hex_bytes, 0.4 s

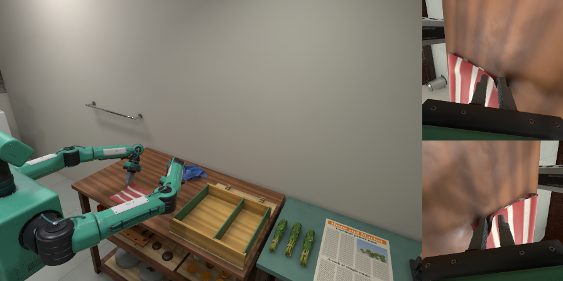R -244 881 1127, -40 81 -42, -41 -57 -71, 19. L -467 882 1266, -16 81 -56, 41 57 71, 19. Base. Camera 912, 2 41 91, 100 -5 0

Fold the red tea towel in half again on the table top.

89D8177C68187FC7F7D368967EB7C77E67FE802CB5800800800
